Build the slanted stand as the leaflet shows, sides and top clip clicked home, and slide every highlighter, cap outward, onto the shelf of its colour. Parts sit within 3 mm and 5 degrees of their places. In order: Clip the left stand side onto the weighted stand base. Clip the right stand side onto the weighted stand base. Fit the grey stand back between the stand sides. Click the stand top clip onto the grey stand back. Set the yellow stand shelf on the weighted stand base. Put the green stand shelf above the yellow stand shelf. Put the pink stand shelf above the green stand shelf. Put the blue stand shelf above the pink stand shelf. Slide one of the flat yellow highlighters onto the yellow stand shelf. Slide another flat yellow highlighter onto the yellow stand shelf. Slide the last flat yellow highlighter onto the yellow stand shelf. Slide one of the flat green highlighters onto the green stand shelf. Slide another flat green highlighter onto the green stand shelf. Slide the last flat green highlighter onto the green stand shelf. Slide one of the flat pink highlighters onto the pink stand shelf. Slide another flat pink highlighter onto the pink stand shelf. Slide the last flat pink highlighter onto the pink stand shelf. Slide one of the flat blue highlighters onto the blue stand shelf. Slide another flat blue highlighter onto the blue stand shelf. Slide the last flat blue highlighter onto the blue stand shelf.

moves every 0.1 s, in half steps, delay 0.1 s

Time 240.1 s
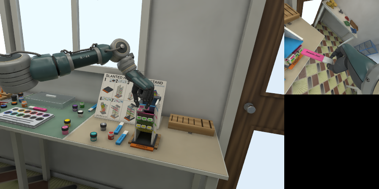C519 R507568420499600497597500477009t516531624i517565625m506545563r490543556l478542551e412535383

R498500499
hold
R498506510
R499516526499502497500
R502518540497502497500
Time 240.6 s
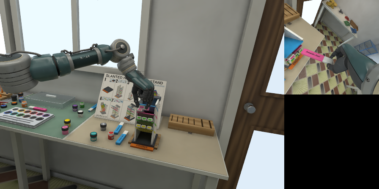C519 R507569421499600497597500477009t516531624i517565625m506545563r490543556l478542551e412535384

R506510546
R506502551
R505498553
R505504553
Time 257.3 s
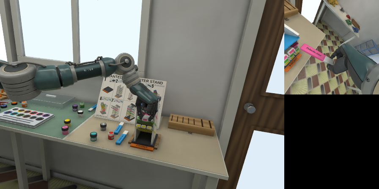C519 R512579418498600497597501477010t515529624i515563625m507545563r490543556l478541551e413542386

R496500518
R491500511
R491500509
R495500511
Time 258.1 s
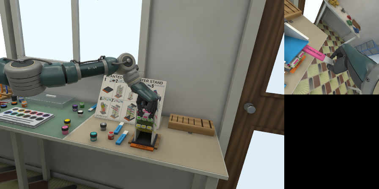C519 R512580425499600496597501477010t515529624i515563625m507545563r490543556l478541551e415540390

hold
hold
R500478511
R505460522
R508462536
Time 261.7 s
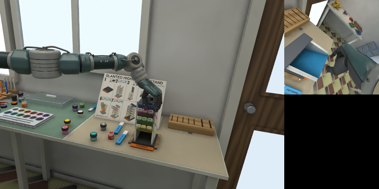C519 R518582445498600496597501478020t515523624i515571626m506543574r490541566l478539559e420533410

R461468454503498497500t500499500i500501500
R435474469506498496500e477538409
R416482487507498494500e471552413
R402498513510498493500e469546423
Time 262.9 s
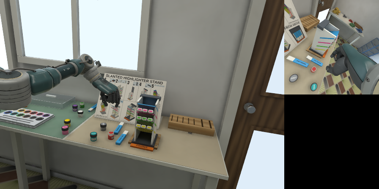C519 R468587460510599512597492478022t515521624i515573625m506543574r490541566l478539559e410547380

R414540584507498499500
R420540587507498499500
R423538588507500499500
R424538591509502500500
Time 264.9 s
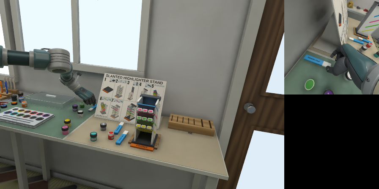C519 R421623544509593536597500476022t515521624i515573625m506543574r490541566l478539559e409539461

hold
R499498497
R503498497
hold
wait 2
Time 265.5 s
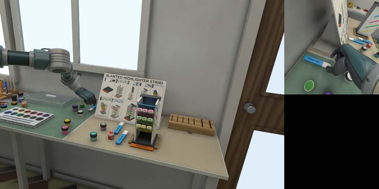C519 R422623543509593536597500476022t515521624i515573625m506543574r490541566l478539559e409539461

R492516499500498500500
R488532497500494500500
R490538498
R495534498
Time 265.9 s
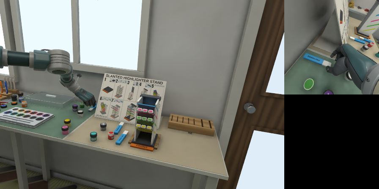C519 R421628543508593536598500478022t515521624i515573625m506543574r490541566l478539559e409542461

R496532498
R496528498
R496516498
hold
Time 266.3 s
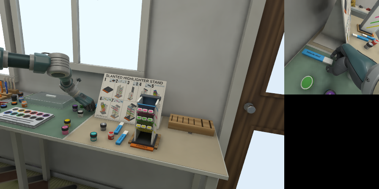C519 R420635543508593536598500478022t515521624i515573625m506543574r490541566l478539559e407545463

hold
Rt500502500i500497500
Rt500505500i500495500
Ri500495500
Ri500495500
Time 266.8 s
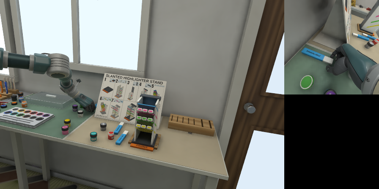C519 R420635543508593536598500478017t515525624i515569626m506543574r490541566l478539559e407545463

Rt500504500i500495500
Ri500494500
Rt500504500i500494500
Rt500499500i500498499
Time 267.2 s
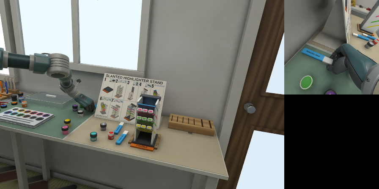C519 R420635543508593536598500478012t515527624i516565626m506543574r490541566l478539559e407545463

Rt500505499i500493498m500500499r500500499
Rt501512497i502488496m500500497r500500497l501500497
Rt501517495i502485495
Rt501514496i502488496m500500497r500500497
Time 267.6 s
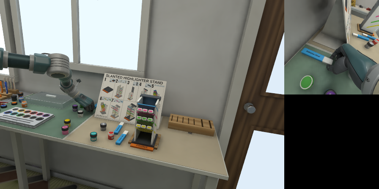C519 R420635543508593536598500478010t516528624i516563625m506543572r490540564l479539557e407545463

R498498499t500509498i500492498m500500497r500500497l501501498
Rt500507499i500494499m500500497l501500498
Rm500500497r500500497l500500498
Rt500508498i501492498m500500497r500500497l500500498
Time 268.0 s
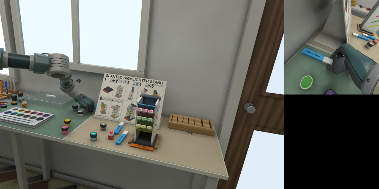C519 R420635543508593536598500478011t515528624i515564626m506544569r490540561l479540555e407545463

R498490499t501509498i502490497m500500497l500500498
R498478499m500500497r500501497l500501498
R496456498t501510497m500500497l500501498e508476493
R495438496e512466488
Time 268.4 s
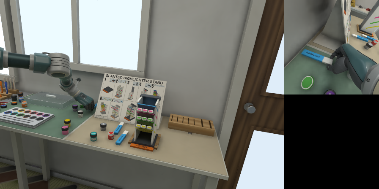C519 R420630543508593536598500478011t515528624i516563626m506544565r490541558l478540552e408543462

R492418488500498500500m500501498r500501498l500501499e518458475
R489408475496498500500
R484410447491496500500t501511498i501490497r500501499
R483424416488494501500t501513497i501487496r499502499
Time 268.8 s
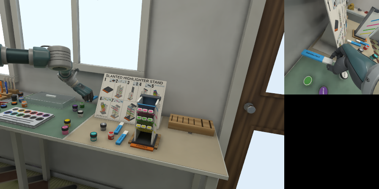C519 R419614540508593535598499479011t515528624i516563626m506545563r490542556l478541551e411535457

R496432397488494501500t501515496i502485495
R511436393488494501500t502517495i503483494
R525438395488494501500t502519494i503481493
R537438398488494501500t502521493i503480492
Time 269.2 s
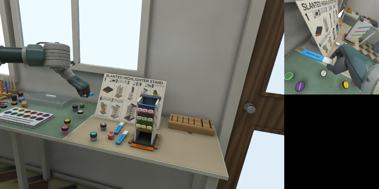C519 R421598515505596526599499484010t515528624i515563625m506545563r489543556l478541551e420530430

R546436402488496501500
R551436407488496501500
R557436412490498502500
R563438414490498502500
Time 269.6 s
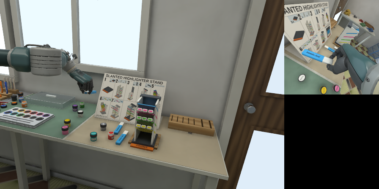C519 R432584495504598519599499487010t515529624i515563625m506545563r489543556l478541551e419532406

R568438417490500502500e481528419
R571436420491500500500e481534435
R573438421491500500500
R575440422490500502500
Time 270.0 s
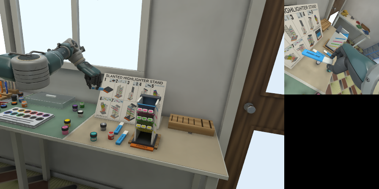C519 R448570478502599512599499488010t515529624i515563625m506545563r489543556l478541551e416538392

R578444423490502502500
R579444426490502502500
R582448425488504501500
R584450426488504501500e501500503
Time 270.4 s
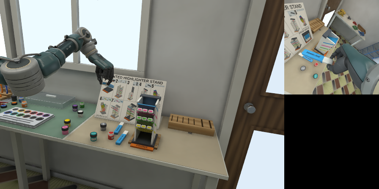C519 R464560463500600506599501486010t515529624i515563625m506545563r489543556l478541551e414540388

R584456424488504501500e504500511
R585464422487506501500
R585474418484506502500
R583486417482506501500
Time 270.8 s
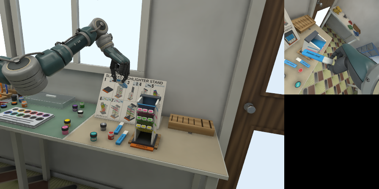C519 R486551444497600495598502482010t515529624i515563625m506545563r489543556l478541551e415538391

R574502417482506501500
R564514421482506501500
R546518437485504500500
R528516458490502498500
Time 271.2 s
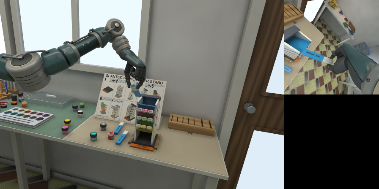C519 R500553427495598483597502478010t515529624i515563625m506545563r489543556l478541551e416536393

R512508479495500498500
R501502492t501514496i502486496
Rt500509498i501491498m500501499
hold
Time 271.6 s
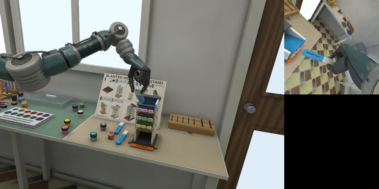C519 R502554424495598481597500478011t515529624i515564625m506545563r489543556l478541551e416536392

R498498499
hold
R497498503
R499502517507500499500
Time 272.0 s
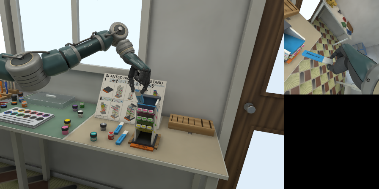C519 R502554424495598481597500478011t515528624i515564626m506546562r489543556l478541551e416536393

R503508532514502498500
R503518538
R502526540504500500500
R501530542
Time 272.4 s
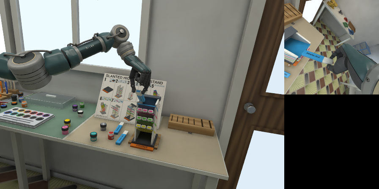C519 R503557431496599487597501477011t514528624i515564626m506546562r489543556l478541551e416535394

R503530543
R505532542
R505532542
R504530541
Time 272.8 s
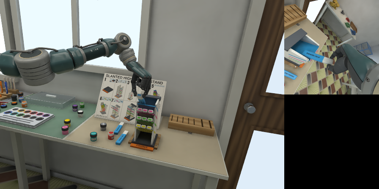C519 R505566441496599488597501477011t514528624i515564626m506546562r489543556l478541551e418533400

R503528538
R502526536
R500522530t501507498i501493498
R499512517t500502499i500498499
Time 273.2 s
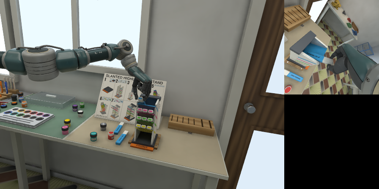C519 R506572450496599488597501477012t515528624i515564626m506546562r489543556l478541551e419532406

Rt500499500i500501500
Rt500499500i500501500
Rt500498500i500502500
Rt500498500i500502500
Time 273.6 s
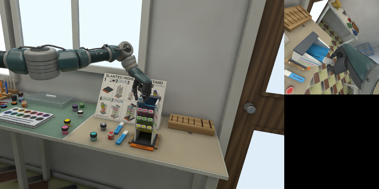C519 R506572450496599488597501477014t515526624i515566626m506546562r489543556l478541551e419532406

Rt500495500i500506500m500500502r500499501l500499501
Rt500496500i500505500m500498504l500499504
Rt500498500m500499506r500498506l500499503
Rm500500506r500499504l501499506
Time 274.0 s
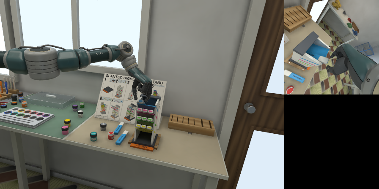C519 R506572450496599488597501477020t514522624i515571626m506544566r490542558l478540554e419532406

Rt501500500m500500506r500498507l501499504
Rm500500503l501500503
Rm500500502r500499504l500500502
Ri500499500m500500502
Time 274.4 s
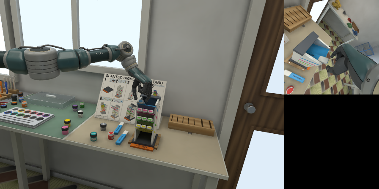C519 R506572450496599488597501478020t515523624i515572626m506544571r490540565l478540558e419532406

hold
Rm500500502r500500501l501500501
Rm500500502
R495498498
hold
R495498498
hold
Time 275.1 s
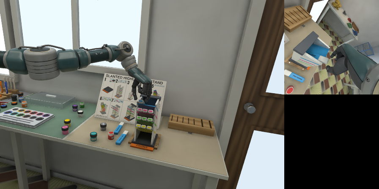C519 R506572450496599488597501478020t515523624i515571626m506544574r490540566l479540560e419532406

hold
R488482477t500499501i500501500
R476464465501502498500
R452458494504502495500t500499500
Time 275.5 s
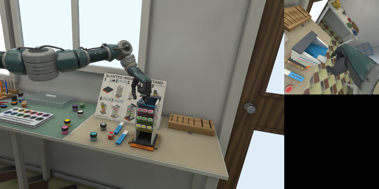C519 R504569447496599488597501477021t515522625i515572626m506544574r490540566l479540560e418533402

R433466542507502494500
R429492580508502493500
R438520595510502493500
R453550595512500497500
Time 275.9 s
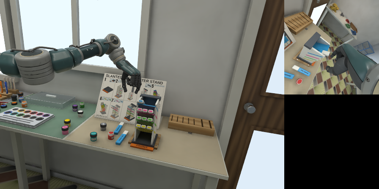C519 R490567461502600494597497475022t515521624i515572626m506544574r490540566l479540560e418533400

R467568588514500498500
R480580579515500496500
R489586574515498496500
R498592567517498497500e506498546
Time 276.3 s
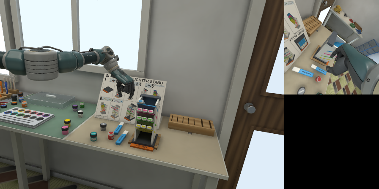C519 R486585479504600505597497476022t515521624i515572626m506544574r490540566l479540560e419533407

R506594564517498497500
R511596560517498497500
R514596557517496497500
R517592549517496497500
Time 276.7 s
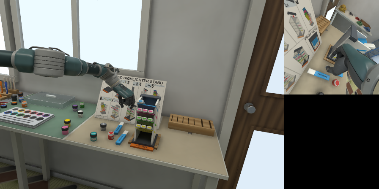C519 R488606493505598517597499478022t515521624i515572626m506544574r490540566l479540560e420535420

R516584542514496498500e496514573
R510568526510498498500
R508542517508500497500
R501526503
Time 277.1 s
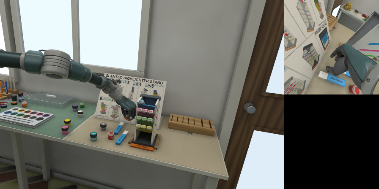C519 R491622500505597525598500479022t515521624i515572626m506544574r490540566l479540560e419538431

hold
hold
hold
R471508502500498500500
R447520507500496500500
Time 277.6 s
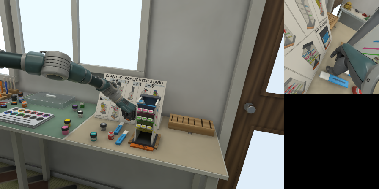C519 R491623500506597525598500479022t515521624i515572626m506544574r490540566l479540560e419539432

R440528506501494498500
R452534505
R471538502500498500500
R488538501
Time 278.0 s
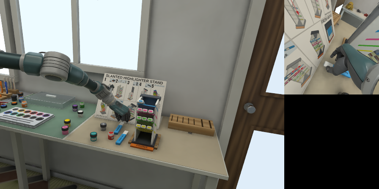C519 R480630502505596526598499482022t515521624i515572626m506544574r490540566l479540560e419540430

R496524498
hold
hold
Rt500503500i500496500
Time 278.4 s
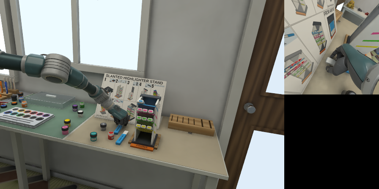C519 R479635502505597526598500483022t515521624i515572626m506544574r490540566l479540560e419542432

Rt500505500i500494500
Ri500494500
Rt500504500i500494500
Rt500504500i500494500
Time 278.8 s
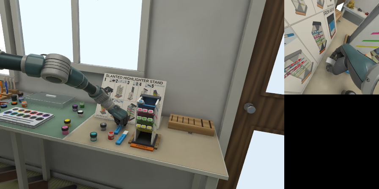C519 R479635502505597526598500483015t515525624i515567626m506544574r490540566l479540560e419542432

Ri500494500
Rt500501500i500497499
Rt500506498i501492497m500500499r500500499l500500499
Rt501513496i502487495m500500497r500500497l500500497
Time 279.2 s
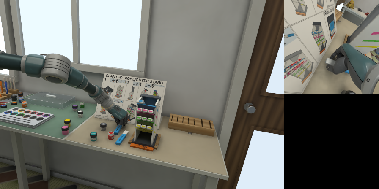C519 R479635502505597526598500483013t515526625i515563626m506544574r490540566l479540560e419542432

Rt501517495i502485495
Rm500500497r500500497l501500497
Rm500500497r500500497l501501498
Rm500500497l501501498
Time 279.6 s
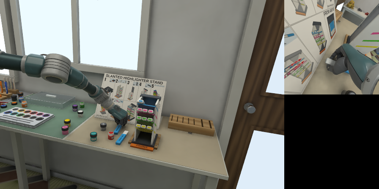C519 R479635502505597526598500483011t515527624i515562625m506544571r490540563l479540556e419542432

Rm500500497r500500497l500500498
Rm500500497l500500498
R496496498t502518495i503483494m500500497r500501497l500500498
R496490498t502520494i503481493m500500497l500501498
R496480498t502521494i503480493m500500497r500501498l500501498
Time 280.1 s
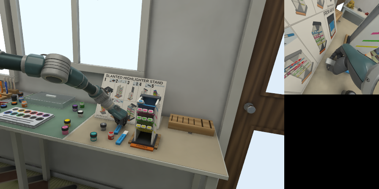C519 R479635502505597526598500483011t515528624i515562625m507544566r490540559l478540553e419541431

R496462498m500500497r500501498l500501498
R497444497m500501498
R496426498
R495412496499500502500i504479492r500502499
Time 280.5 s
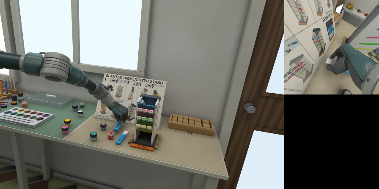C519 R479626502505597526598499483011t515528624i515562625m507545563r490541557l478542551e420538426

R495398498498502504500e504472471
R494390499e503474473
R494392499e500482476
R496402498500498500500e497488477
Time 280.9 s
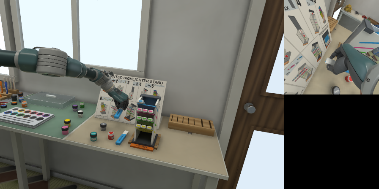C519 R479603502504597525598500481011t515528624i517562626m507545563r490543556l478542551e420533419

R497420497e498490486
R497442497501498498500
R499470497
R498490499
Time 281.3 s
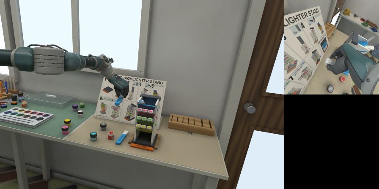C519 R479588502505597525598500483011t515528624i517562626m507545563r490543556l478542551e420531416

hold
hold
hold
Rt503521493
R496494498
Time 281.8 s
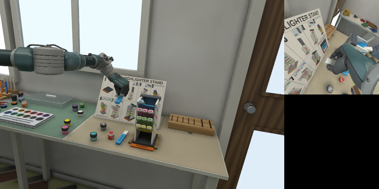C519 R479588502505597525599500483011t515528624i517562626m507545563r490543556l478542551e420531416

R496484498e501486503
R496470498e501470503
R497458497e500456504
R496448498e501452503
